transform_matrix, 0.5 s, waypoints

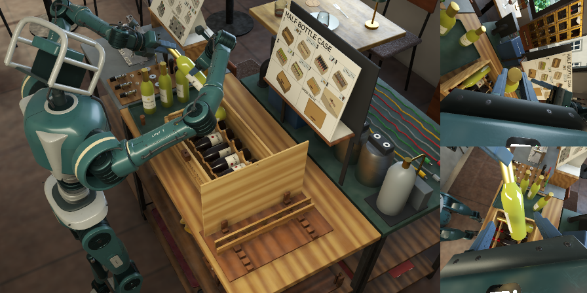R 538 -9 452, -6 64 -77, 91 35 21, 82. L 494 116 470, 87 -13 -48, 32 -61 72, 26. Base. Camera -239 -1199 1483, 41 56 -72, 81 -59 0
right matrix: -0.402 0.913 -0.065 0.538 0.689 0.348 0.636 -0.009 0.603 0.211 -0.769 0.452; gripper: 0.082
left matrix: 0.388 0.316 0.866 0.494 0.780 -0.613 -0.126 0.116 0.491 0.724 -0.484 0.470; gripper: 0.026
base: 0.000 0.000 0.000

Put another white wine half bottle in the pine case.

right matrix: -0.378 0.924 -0.066 0.537 0.696 0.330 0.638 -0.010 0.611 0.195 -0.767 0.458
left matrix: 0.366 0.287 0.885 0.494 0.823 -0.544 -0.164 0.099 0.434 0.789 -0.435 0.481; gripper: 0.016
